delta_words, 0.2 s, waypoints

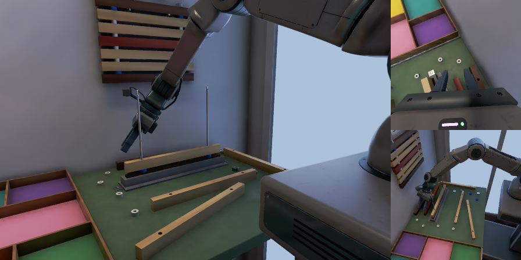R -222 219 781, -57 81 -14, -23 0 97, 38. Base. Camera 315, 0 21 98, 100 1 0

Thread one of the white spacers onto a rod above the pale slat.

R left 40 down 21 near 1 tipnear 1 cw 6 tipleft 4 B500500500
